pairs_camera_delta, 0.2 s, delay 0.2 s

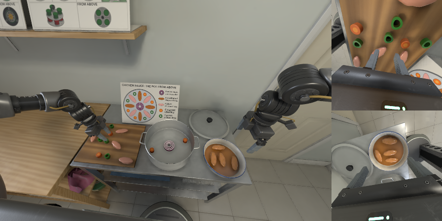R 358 125 500, 0 72 70, -12 69 -71, 110. L -361 153 675, 24 71 66, 3 -69 72, 42. Base. Camera 664, 0 -72 -70

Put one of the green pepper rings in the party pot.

R: position x=+1 y=+0 z=+0 | L: position x=-23 y=+15 z=+16 rotation rx=+0.1 ry=+0.0 rz=+0.9
